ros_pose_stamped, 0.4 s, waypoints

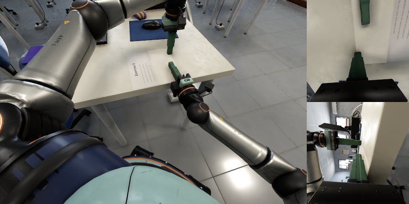R 485 168 755, 70 71 -1, -1 0 -100, 0. L 571 215 753, 0 1 -100, -70 72 0, 0. Camera 100 34 1083, 49 28 -83, 49 -87 0
right_pose: {position: {x: 0.4852, y: 0.1677, z: 0.7546}, orientation: {x: -0.656, y: 0.270, z: -0.266, w: 0.653}}
right_gripper: {position: 0.0000}
left_pose: {position: {x: 0.5712, y: 0.2151, z: 0.7530}, orientation: {x: -0.375, y: 0.927, z: 0.003, w: 0.001}}
left_gripper: {position: 0.0000}

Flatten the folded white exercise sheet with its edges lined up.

right_pose: {position: {x: 0.4857, y: 0.1676, z: 0.7388}, orientation: {x: -0.658, y: 0.276, z: -0.261, w: 0.650}}
right_gripper: {position: 0.0001}
left_pose: {position: {x: 0.5829, y: 0.2281, z: 0.7460}, orientation: {x: -0.377, y: 0.926, z: 0.006, w: 0.005}}
left_gripper: {position: 0.0002}
